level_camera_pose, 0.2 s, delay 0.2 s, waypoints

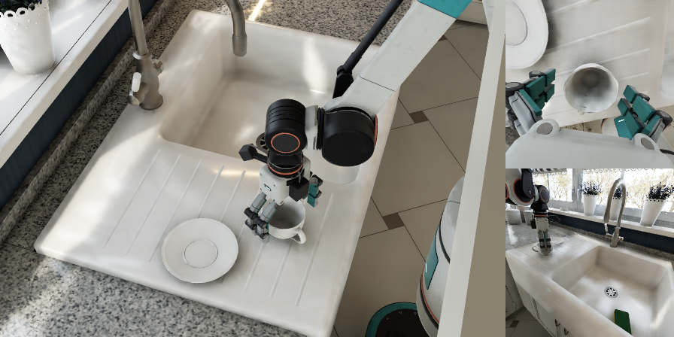R 49 1031 765, 1 100 0, 74 0 67, 120. Camera 1948, -1 76 65, 100 1 0
R512758441501600500574500567120

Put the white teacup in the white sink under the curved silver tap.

R512759441501600500574499567120
